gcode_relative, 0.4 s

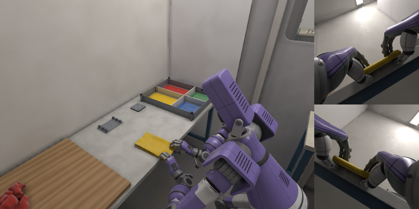R 497 -25 808, 89 28 -36, 35 11 93, 29, tips 15 22 125, 21 66 125, 4 68 126, -13 68 122. L 494 73 807, 89 -27 -36, -35 11 -93, 28, tips 15 -23 125, 21 -66 126, 4 -66 125, -12 -65 122. Base. Camera -28 796 1760, 53 -67 -52, -79 -61 -2

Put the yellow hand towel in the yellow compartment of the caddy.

T1 G91 G1 X0.0 Y0.0 Z0.0 A0.0 B0.0 C0.0 S13.9
T1 M100 (thumb) 0.1 5.8 0.1
T1 M100 (index) 0.1 -6.4 0.3
T1 M100 (middle) 0.0 -5.9 0.5
T1 M100 (ring) 0.9 -6.0 0.2
T2 G91 G1 X-0.2 Y-0.1 Z0.5 A0.0 B0.0 C0.0 S10.8
T2 M100 (thumb) 0.1 -6.5 0.1
T2 M100 (index) 0.2 8.6 -0.3
T2 M100 (middle) 0.0 6.3 0.4
T2 M100 (ring) 0.0 7.5 0.0
